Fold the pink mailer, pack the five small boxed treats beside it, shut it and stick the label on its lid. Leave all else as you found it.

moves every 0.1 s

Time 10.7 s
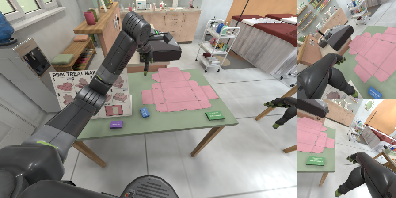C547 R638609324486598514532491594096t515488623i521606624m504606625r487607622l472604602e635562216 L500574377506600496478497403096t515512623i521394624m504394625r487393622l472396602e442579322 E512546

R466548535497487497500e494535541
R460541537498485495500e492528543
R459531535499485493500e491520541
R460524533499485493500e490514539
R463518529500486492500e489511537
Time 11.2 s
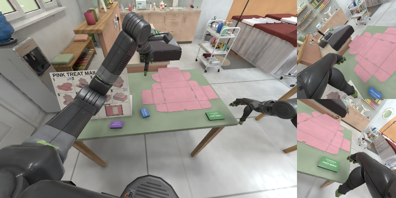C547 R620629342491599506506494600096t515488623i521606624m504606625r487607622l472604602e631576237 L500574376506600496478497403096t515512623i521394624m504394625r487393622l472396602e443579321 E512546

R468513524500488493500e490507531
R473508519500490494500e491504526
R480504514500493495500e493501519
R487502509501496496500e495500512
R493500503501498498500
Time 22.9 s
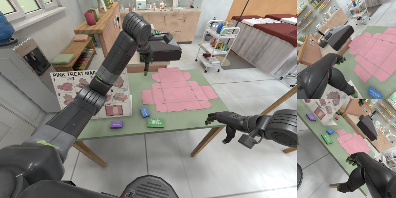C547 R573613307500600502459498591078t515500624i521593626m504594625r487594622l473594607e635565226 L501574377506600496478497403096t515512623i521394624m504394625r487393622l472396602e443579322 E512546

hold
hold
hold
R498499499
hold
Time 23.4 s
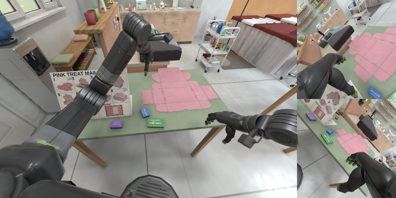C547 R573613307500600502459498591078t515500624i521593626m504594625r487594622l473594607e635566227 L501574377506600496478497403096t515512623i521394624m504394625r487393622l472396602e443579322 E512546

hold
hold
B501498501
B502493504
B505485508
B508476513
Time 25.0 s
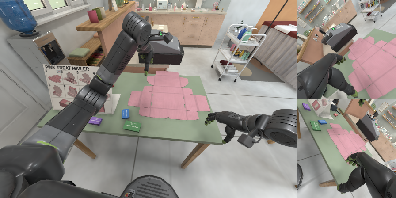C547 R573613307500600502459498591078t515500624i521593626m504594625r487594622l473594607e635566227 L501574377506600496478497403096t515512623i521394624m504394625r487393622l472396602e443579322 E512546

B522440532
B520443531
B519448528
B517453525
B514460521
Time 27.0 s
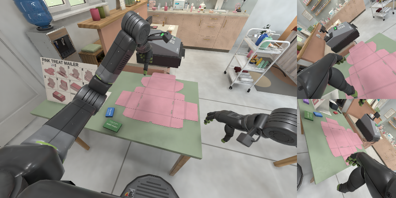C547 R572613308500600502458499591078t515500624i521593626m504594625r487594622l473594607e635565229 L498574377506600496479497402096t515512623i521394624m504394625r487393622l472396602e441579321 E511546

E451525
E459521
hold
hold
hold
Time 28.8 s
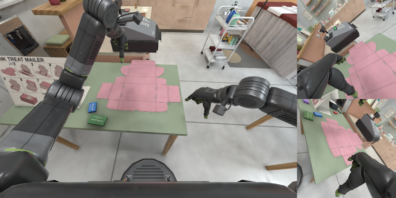C553 R556611322500600502442499581071t515488623i515604624m506543575r490540568l478539561e633564255 L471572375506600497498497400096t515512623i521394624m504394625r487393622l472396602e426577310 E500552

Rm500500499r500500498 Li499500500m500504500
Rl500500499 Li498500500m500524497r500516501l500505502
Li496500500m501550480r500543492l502529507
Li495500500m502555456r502562465l506558491
Lm502534457r503548448l507558463
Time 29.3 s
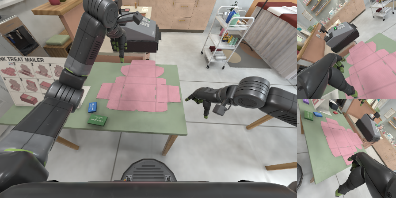C553 R556611322500600502442499581071t515488623i515604624m506544574r490540566l478539560e633564255 L471572375506600497498497400074t515512623i516395624m505451594r488450601l475443603e426577310 E500552

Lm501512474l505532455
Lm500503492l501507470
Lm500501495r500500495l500500490
Rt500501500i500498500 L498500499t500499500i500502500r500499495l500500494
R493504505501498500500t500506501i500493501 L492511495501506500500t500493501i500507501r500499496
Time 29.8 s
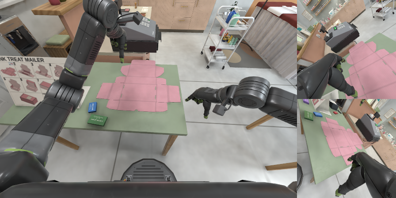C553 R556611322500600502441498581068t515489623i515601625m506544574r490540566l478539560e633564255 L471573375506600497497498400068t515511623i515399625m506456575r490460567l479461561e425577310 E500552

R487510512501495501500t500512501i500488501 L485526491501514499500t500488501i500512500
R482514517501494501500t500514500 L478537489501518498500t500486500i500508499
R482515518501494501500t500512495i500495498 L476539489502520498500t500487495
R482515518502494501500t500512488i500494490 L476538489502520499500t500488488i500506490
R483515518502493501500t500512484i500489484 L477537488502520499500t500488484i500511483
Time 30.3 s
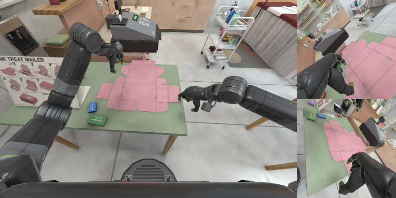C553 R548619331498600504433496574039t515510616i515585621m506544574r490540566l478539560e628572264 L461591369507600498465501406039t516490616i515415620m506456575r490460566l478461559e412591298 E500552

R483515517502493502500t500505491i501490484 L477537487501519499500t500495491i501511484
R483514517502493502500t500505493i500497492 L477537487501519498500t500495493i500503492
R484514516502494501500t500501499i500501501 L478536487502519498500t500499499i500499501
R484515516502494501500t500507498i500495501m500500498r500500498l501500498 L479536487502520498500t500493498i500504501m500500498r500500499l501500499
R484516515502494501500t500501499i500498498m500500499r500500499l501500500 L479536487502519499500t500499499i500502499m500500499r499500500l501500500
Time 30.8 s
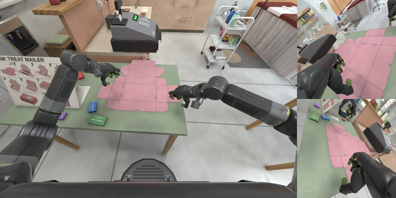C553 R539627340495600506425492566027t516518608i516576610m506544573r490540565l479539559e621579273 L451610362509600498435504424027t516482608i516424610m506456574r490460565l479461559e400600283 E500552

R484516515502494502500t500505499i501494497m500500499r500500499l501500499 L478538487501519499500t500496499i501505497m500500499r500500499l500500499
R484515516502494502500t501510498i502490496m500500497r500500497l500500498 L478538488501519499500t500502499i500499498m500500501r500500501l500500501
R484515518502493501500t500498499i500502499m500500501r500500501l500500501 L478537490502520499500
R484514518502493501500l500500501 L478536490502520499500
R484513517502494501500t500493500i499507501r500500502 L478536489502519499500i500499500
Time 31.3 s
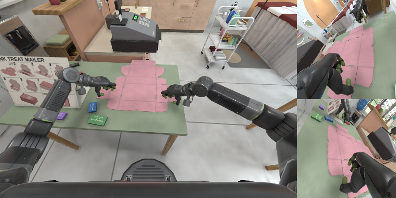C553 R530635350492599508418489556027t516518606i516576607m506544574r490540566l479539559e613585281 L440630356510599498414507450028t516483607i516424607m506456574r490460566l479461560e394603273 E500552

R489509511501496501500 L485525491501513499500
L493511495
R500499500 L499500499500502500500
hold
hold
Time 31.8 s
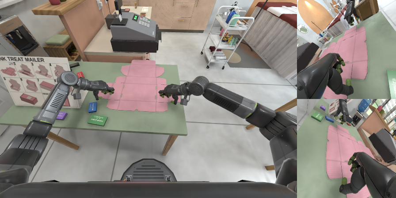C553 R528637352491599508417488554028t516517606i516577608m506544574r490540566l479539559e610587283 L437634355511599497410508458028t516483607i516423607m506456574r490460566l479461560e393604271 E500552

L501499499
hold
R501499499
hold
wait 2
R500516499 L499516498
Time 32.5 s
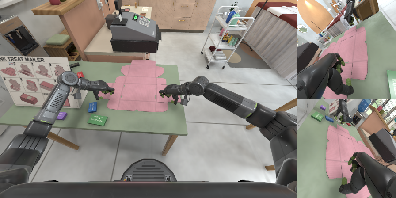C553 R528637352491599508417488554028t516517606i516577608m506544574r490540566l479539559e610587283 L437635355510599497410508458028t516483607i516423607m506456574r490460566l479461560e393604271 E500552

R499532498 L499532497
R498534498 L500535497
R499522500 L502523498
R499515500 L502515498
R498511499 L502510498
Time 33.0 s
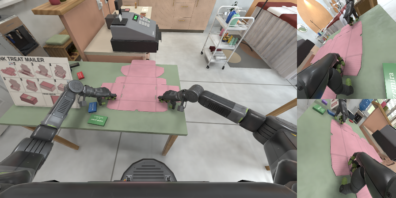C553 R528650352491599508417488554028t516517606i516577608m506544574r490540566l479539559e607592282 L437648354511599497410508458028t516483607i516423607m506456574r490460566l479461560e396608269 E500552

R496506499 L504505499
R494502499e497500504 L507501499
R491501499 L510500499
R490500500 L511500500
R492499500 L509500500t501500500
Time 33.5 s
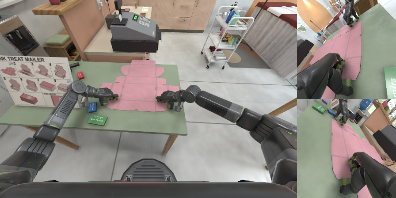C553 R525652352492599508417489554030t515516607i516577608m506544574r490540566l479539559e605593284 L440649354510599497410508458030t515485607i516423607m506456574r490460566l479461560e397609270 E500552

R494499499 L509499498
R500499494 L513499491
R507499488501499501500t503502499 L519499484500499499500t503497499
R514498482t505503499 L525498478t505496498
R518498478500499501500 L529498476500498499500
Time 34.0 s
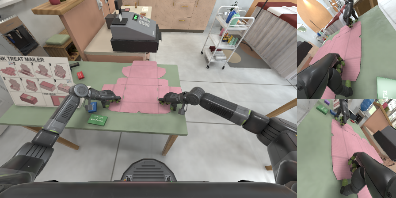C553 R530651348492599508416489553030t513515607i516577608m506544574r490540566l479539559e609591280 L446648348510600497410507457031t513486608i516423607m506456574r490460566l479461560e396610265 E500552

R521499476500499501500t506504499 L531498473500498499500t506495498
R521499475500498501500 L531499472500498499500
R520498475t506504498 L530498473t506495497
R519498476499499502500t506505498 L528498475500498499500t506494497
R515498481499499502500t506505497 L526498478t506494496
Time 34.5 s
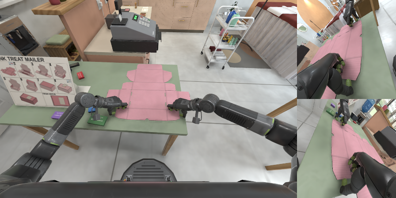C553 R542651336491599508415488551030t515515608i516577608m506544574r490540566l479539559e620586269 L457648336509600498411507455029t515484608i516423607m506456574r490460566l479461560e396614257 E500552

R510497485t506505497 L523498480
R502494491499500499500t506505497 L517494487498499500500
R495489496497500497500 L512490494497499503500
R489483501496500495500t506506496 L512486499496499505500
R486480502495500493500 L515483500496499506500t505496496
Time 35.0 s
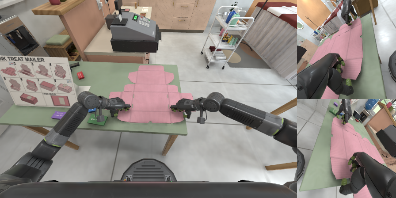C553 R546647334498600504413496550030t516516608i516577608m506544574r490540566l479539559e623583268 L461645332503600494411500454028t516483607i516423607m506456574r490460566l479461560e396614258 E500552

R483480501495501493500 L519481499495500507500
R479482500495501493500t506506495 L523481498495500508500
R475485500494501492500 L527484498494500508500
R472488500495501493500t505505496 L528489499495499507500
R472492500499500500500 L527493499499499499500
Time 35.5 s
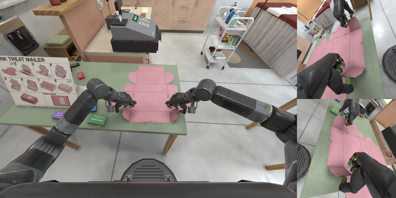C553 R538637335511599496414511550024t519521604i516577608m506544574r490540566l479539559e616582280 L470634332490599487412485455024t518479605i516423607m506456574r490460566l479461560e403612272 E500552

R474496499505500509500 L524496498504499491500t504500498
R477499498508501514500t501498500 L521499497507499486500t502503500
R478501498509501515500 L520500497508499485500t501505501e505515476
R479503499509501515500t500495501 L520501497509500485500t500506501
R480504499509501515500t499494502 L521502497509499485500t499506501
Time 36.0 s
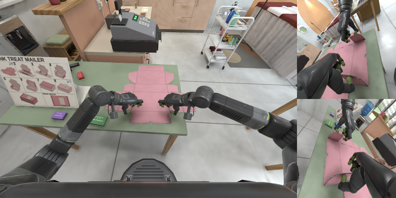C553 R525636334487599509415484550024t521521605i516577608m506544574r490540566l479539559e616586275 L482633331513599499412511454026t520481605i516423607m506456574r490460566l479461560e406617265 E500552

R480503500506503513500t498494501 L520503499506497487500t498505500
R480506500503505510500t497494501 L519508500502495489500t497505500
R482512501500506508500t497495500 L516513501499494491500
R485516502498507507500t497497500 L513516501498493493500t498503499
R489517503497507506500t497498499 L510517502498492494500
